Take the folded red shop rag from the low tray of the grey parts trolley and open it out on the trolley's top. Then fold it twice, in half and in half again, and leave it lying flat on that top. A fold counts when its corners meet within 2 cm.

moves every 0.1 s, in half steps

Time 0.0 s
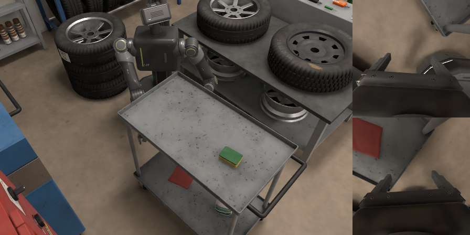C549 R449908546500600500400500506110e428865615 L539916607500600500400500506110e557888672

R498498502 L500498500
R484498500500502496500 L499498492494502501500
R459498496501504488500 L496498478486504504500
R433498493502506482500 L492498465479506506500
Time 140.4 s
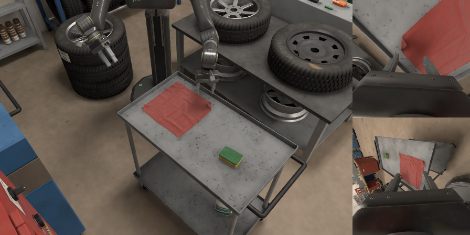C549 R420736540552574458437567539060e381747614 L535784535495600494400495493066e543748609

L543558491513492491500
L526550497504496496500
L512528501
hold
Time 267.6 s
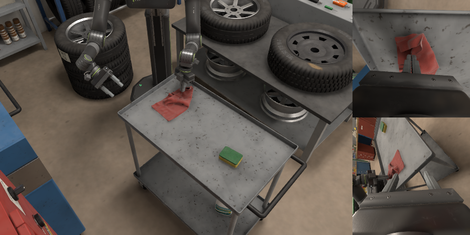C549 R420778536571562466430568478070e381758627 L504797556486598488566500425002e522767631

L504438477489500511500
L505436469487500513500
L506438461488500515500
L503444451489500513500
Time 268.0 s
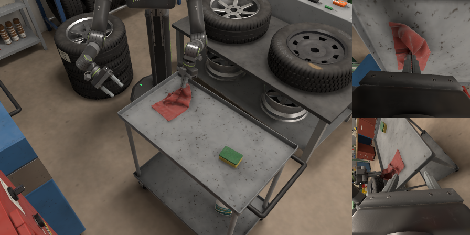C549 R420777536571562466430568478070e381758627 L505783548476595479566500425002e529764625

L500454446491500509500
L498462442495500507500
L496468442496500504500
L496474450496500502500
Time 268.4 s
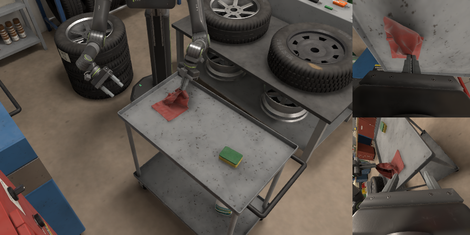C549 R420778536571562466430568478070e381758627 L504775535472593476566501425002e532756614

L498480462
L498488480
L500494496498500500500
hold
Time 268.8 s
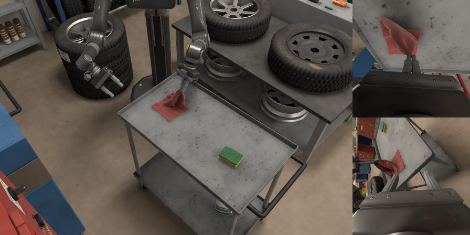C549 R420778536571562466430568478070e381758627 L504773530472593475566500425002e531752610

hold
hold
hold
hold
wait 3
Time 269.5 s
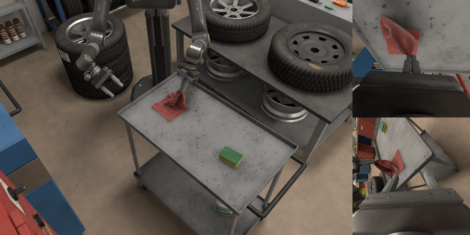C549 R420778536571562466430568478070e381758627 L504773530472593475566500425002e532752610

L515502510
L532504519498500502500
L545504523
L553508526498500502500
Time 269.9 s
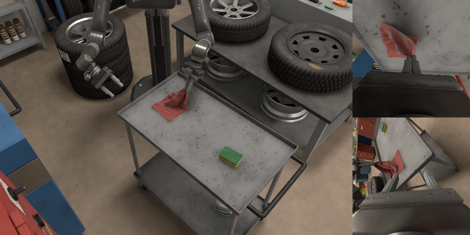C549 R420777536571562466430568478070e381758627 L512775534471592474566500425002e537754614

L556518530500500500500
L552530530504500496500
L548538531505500493500
L546542531507500491500
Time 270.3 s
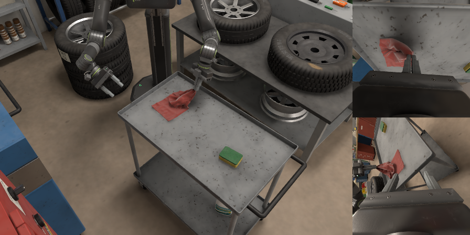C549 R420778536571562466430568478070e381758627 L523782541474594477566500425002e546756621

L542546530509500489500
L537552526511500489500
L531554523511500489500
L526552521511500487500
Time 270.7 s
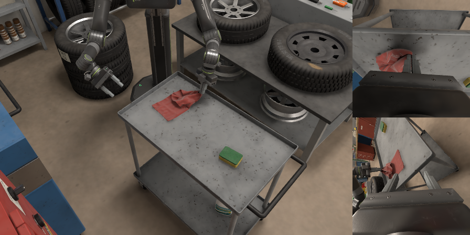C549 R420777536571562466430568478070e381758627 L530793545480597484566501425002e548758625

L520546518509500489500
L516536514507500491500
L509518509
L502504504
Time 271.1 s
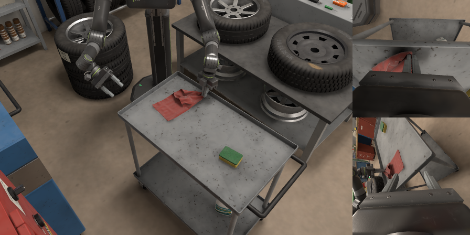C549 R420777536571562466430568478070e381758627 L534801548487599489566501425002e547760626

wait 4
L498496502
hold
hold
hold
L498498502500500500518
hold
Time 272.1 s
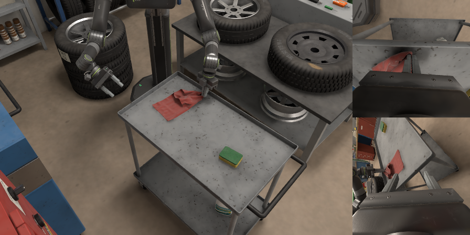C549 R420778536571562466430568478070e381758627 L534801548487598489566501425002e547760626

hold
hold
hold
hold
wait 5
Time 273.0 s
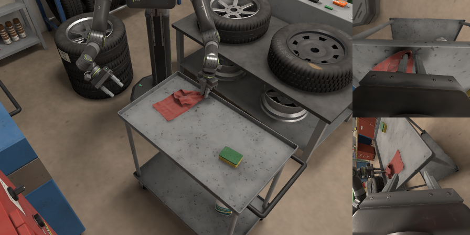C549 R420778536571562466430568478070e381758627 L534801548487599489566501425020e547760626

L498486502
L498468502500500500505
L490452499
L479442496498500500517
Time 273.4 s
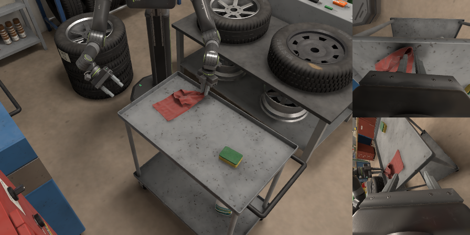C549 R420777536571562466430568478070e381758627 L533795548487598489566501425020e547759625

L458452485
L430472471498500502529
L411486464498500502500
L407490462498500502514
